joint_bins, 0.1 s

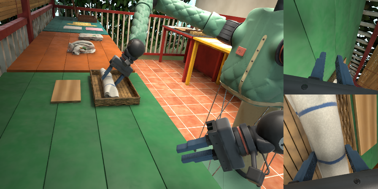R joints 111 37 -126 113 -124 58 2, 824 -143 845, 58 -3 -81, 81 -3 58, 60. L joints 66 85 -74 118 80 -27 -85, 743 453 904, 72 -43 -54, 47 -28 84, 22. Torso joints 555. Camera 986 750 1226, -32 -84 -44, -95 31 11

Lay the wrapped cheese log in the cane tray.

128 128 128 128 128 128 128 172 128 128 128 128 128 128 128 51 128
